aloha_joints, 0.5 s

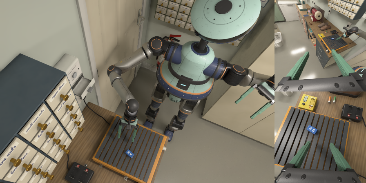R joints 59 40 -56 100 -128 84 38, 552 -189 1029, 45 8 -89, 18 -98 0, 70. L joints 103 103 -41 135 -56 79 27, 295 282 1343, 71 -40 -58, -39 -91 16, 80. Torso joints 447. Camera 865 -78 2079, -50 -14 -85, -40 92 8
[1.799, 1.806, -0.724, 2.352, -0.984, 1.375, 0.463, 1.00, 1.035, 0.701, -0.983, 1.748, -2.237, 1.469, 0.671, 0.87, 0.447]

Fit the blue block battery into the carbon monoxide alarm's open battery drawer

[1.799, 1.806, -0.724, 2.352, -0.984, 1.375, 0.464, 1.00, 1.078, 0.529, -1.025, 1.640, -2.387, 1.590, 0.963, 0.87, 0.447]
